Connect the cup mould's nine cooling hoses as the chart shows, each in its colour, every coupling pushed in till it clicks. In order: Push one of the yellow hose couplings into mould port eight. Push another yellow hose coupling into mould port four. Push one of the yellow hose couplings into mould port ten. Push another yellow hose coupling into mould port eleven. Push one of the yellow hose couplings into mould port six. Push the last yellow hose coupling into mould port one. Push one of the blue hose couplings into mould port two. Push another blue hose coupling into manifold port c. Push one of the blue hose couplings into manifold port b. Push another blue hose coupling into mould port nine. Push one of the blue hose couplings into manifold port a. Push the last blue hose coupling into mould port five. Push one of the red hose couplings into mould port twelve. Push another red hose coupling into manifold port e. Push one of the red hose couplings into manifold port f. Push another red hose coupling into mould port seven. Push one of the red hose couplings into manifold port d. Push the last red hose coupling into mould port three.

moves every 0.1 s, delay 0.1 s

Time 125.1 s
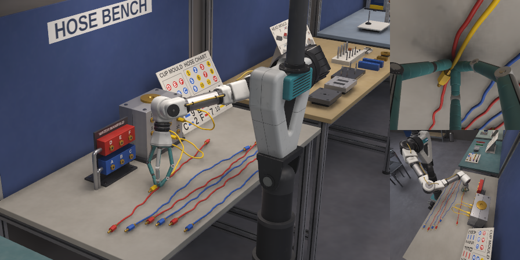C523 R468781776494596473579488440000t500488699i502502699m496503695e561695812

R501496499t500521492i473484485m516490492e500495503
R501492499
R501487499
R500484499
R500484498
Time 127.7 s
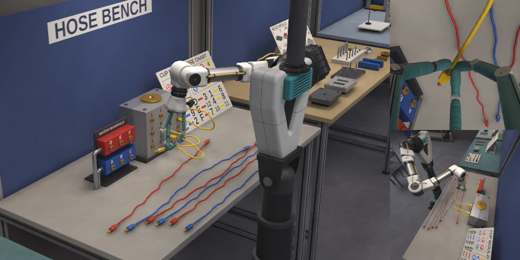C523 R477750797480597487523492403000t500488699i503502700m498502695e583682823

R514480524500526502500
R514480525500526503500
R514481524499526503500
R513481524499526504500t500498501i500499500m495502505
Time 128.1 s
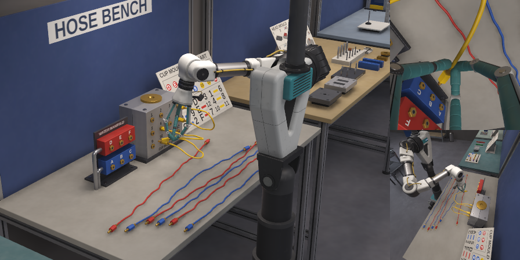C523 R481744805475597493496492400000t500488699i503502700m498502694e591680825

R511482524499525504500e525489503
R507485524499525504500m496501504
R502487525499525504500t500503499i496497498
R493493523499524503500t500510497i487492494m510495496
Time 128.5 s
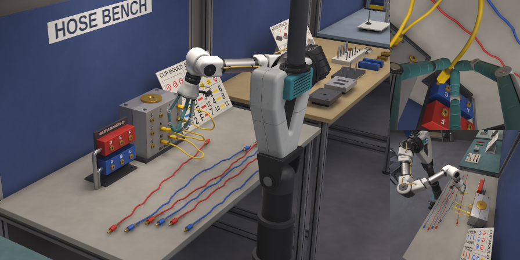C523 R484739813470595500471490405006t500486700i504503700m492504699e597677825

R487498522499523502500t500503500i496497499m501500500
R482501518499519502500t500504499i494496498m503498499
R482503514500515501500t500521491i473484485m523485488
R487502508501510501500t500538481i454473468m543474472
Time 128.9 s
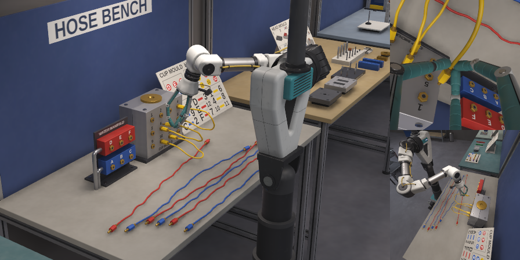C523 R481739820469595505452488413004t500487700i504503701m494504699e595678825

Rt500545475i446469457m549470462
Rt500538481i453473467m541475472
Rt500531486i461478475m531481481
Rt500523491i470483483m522487489
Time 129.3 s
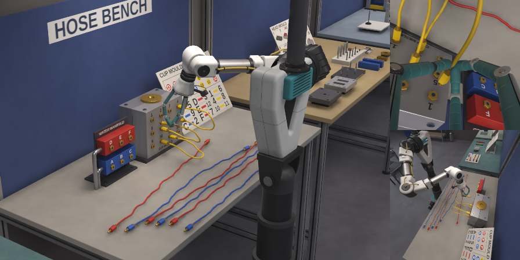C523 R478739823468595508444488418000t500488699i503501700m499501696e592679825

Rt500521491i472484484m520488490
R499499498
R494499499502502503500t500522491
R489500501503504506500
